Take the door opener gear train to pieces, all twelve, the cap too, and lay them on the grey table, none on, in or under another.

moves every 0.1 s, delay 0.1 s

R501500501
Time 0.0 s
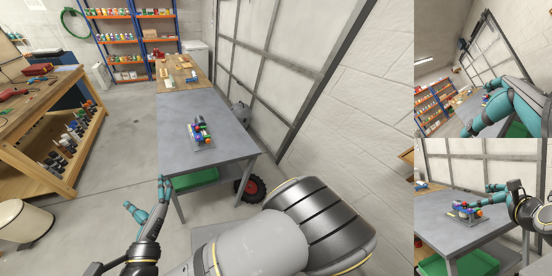C544 R461587291438512577576484563081t513490603i518589604m503589605e533549264

B502499501
B507497503
B510495505
hold
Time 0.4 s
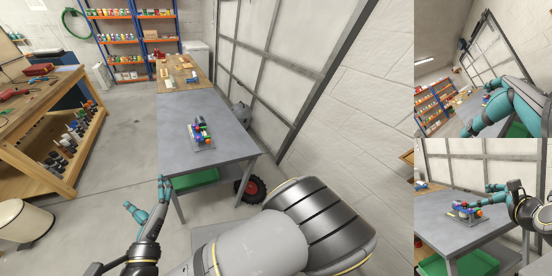C543 R462587291438512577576483563081t513490603i518589604m503589605e533549264

B503499501
B501500500
B502499501
B503498501
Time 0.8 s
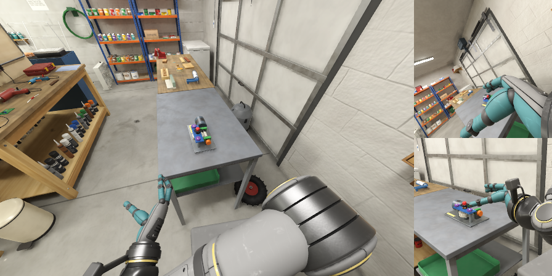C543 R462587291438512577576483563081t513490603i518589604m503589605e534549264

B504498502
B505498502
B505498503
B506497503
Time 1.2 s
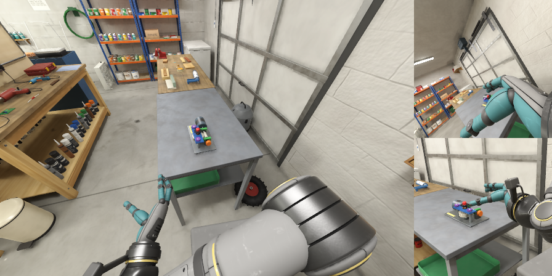C543 R461587291438512577576483563081t513490603i518589604m503589605e533549264

B507496503
B508496503
R501499502 B508496504
B509496504
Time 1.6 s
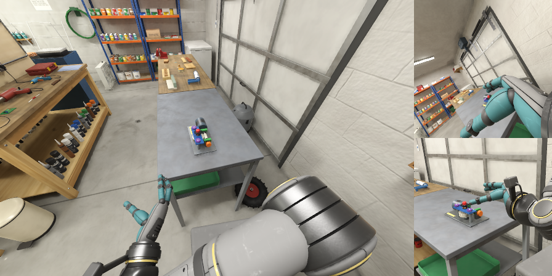C544 R461587291438512577576483563081t513490603i518589604m503589605e533549264

B509496504
B510495505
B510495505
B510495505
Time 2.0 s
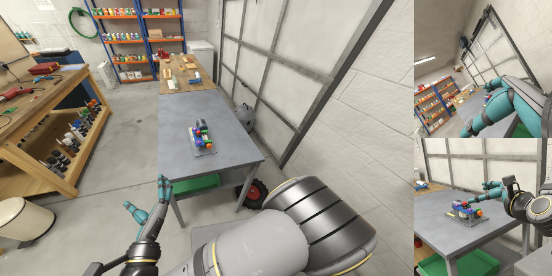C543 R462587291438512577576483563081t513490603i518589604m503589605e533549264

B510495505
B511495505
B511495505
B510495505
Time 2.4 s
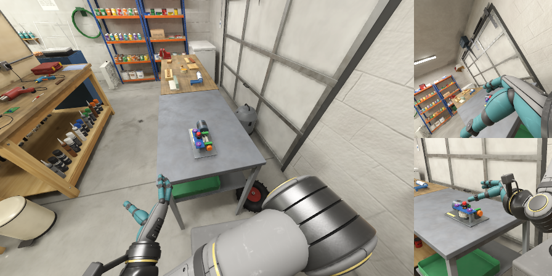C544 R461587291438512577576483563081t513490603i518589604m503589605e533549264

B510495505
B510496504
B510496504
B509496504
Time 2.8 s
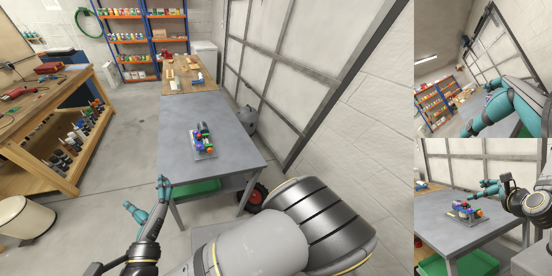C544 R461587291438512577576483563081t513490603i518589604m503589605e533549263

B509495504
B508496504
B508496504
B507497503
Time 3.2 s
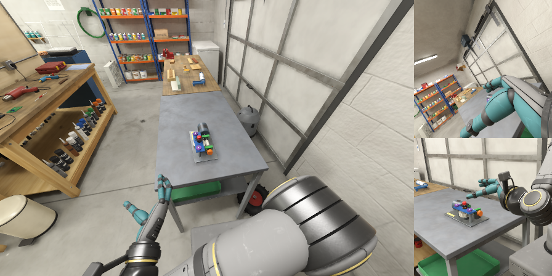C544 R461587291438512577576484563081t513490603i518589604m503589605e533549264

B506497503
B505498503
B505498502
B504498501
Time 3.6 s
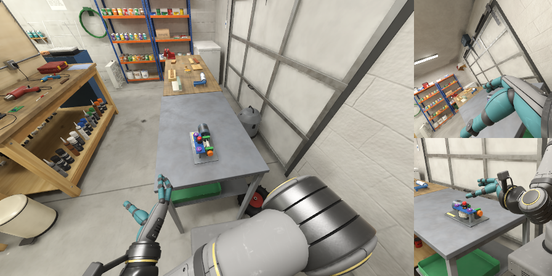C544 R461587291438512577576483563081t513490603i518589604m503589605e533549264

B503498501
hold
B501499501
hold
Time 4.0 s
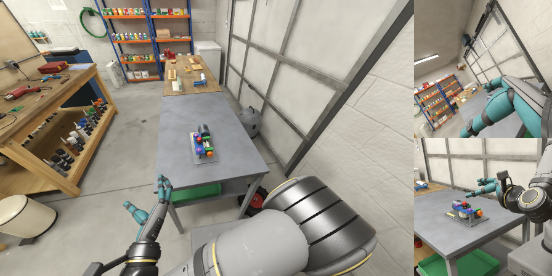C544 R461587291438512577576483563081t513490603i518589604m503589605e534549264

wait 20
Ri501500500m501500500
Ri502500500m502500500
hold
hold
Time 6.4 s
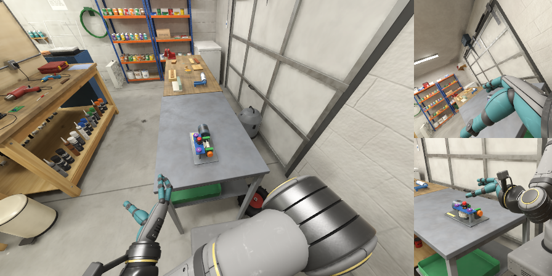C544 R461587291438512577576483563081t513490603i519589604m505589605e533549264

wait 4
R500500503500501499500
R500500505499502497500
R499501508498504494500
R498502511497506492500
R497504515496508489500
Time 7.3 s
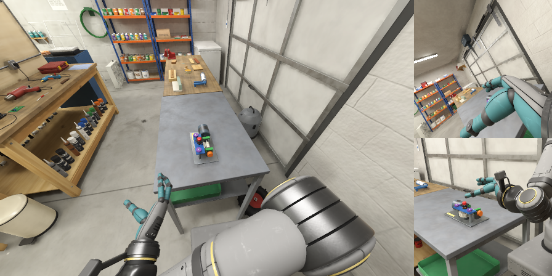C544 R461587292440515579576482562081t513490603i520589604m505589605e533549264

R497505518494509486500
R497506522492510484500
R497508525490511482500
R497510529488511480500
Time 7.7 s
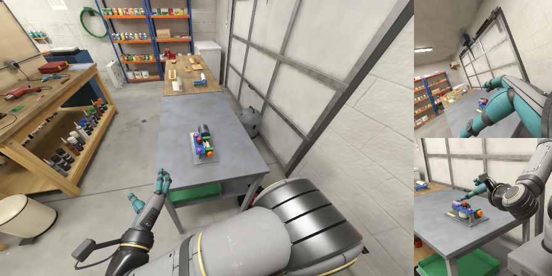C544 R460589298452529583579473555081t513490603i520589604m505589605e529549264

R498512532485511479500e485502507
R500513535482511479500e485503512
R502514539478512479500e485503518
R504516544474512479500e486504521
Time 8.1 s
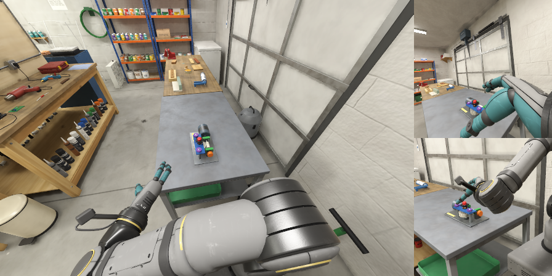C544 R460594307472550582578462550081t513490603i520589604m505589605e524550265

R507515544474510482500e489504523
R510514542474507485500e494504524
R512512542473506488500e497504526
R514510542472505491500e501504527
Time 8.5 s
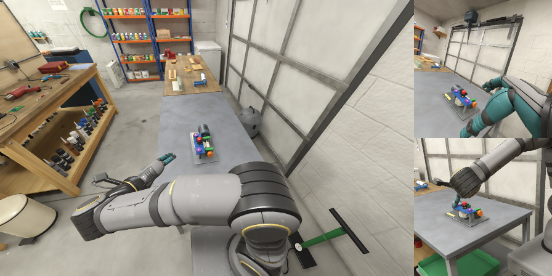C544 R462600321497577564575460552081t513490603i520589604m505589605e520551273

R516507541473504494500e504504527
R519504540474502497500e508504526
R520502537476501500500e511504524
R521499535478500502500e513504522
